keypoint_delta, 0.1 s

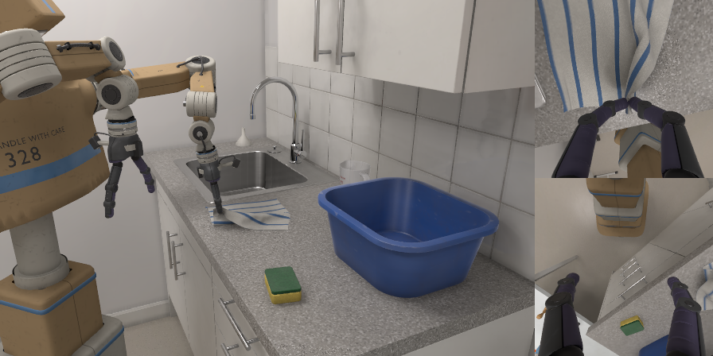R -307 370 910, 0 100 0, 36 0 93, 126, tips 0 -74 146, 0 74 147. L -150 514 1190, 14 99 3, 21 0 -98, 0, tips 0 15 144, 0 0 143. Camera 567, 0 34 94, 100 1 0

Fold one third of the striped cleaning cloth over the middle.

R500500500 L497515519501500498498499506t500489497i500513493
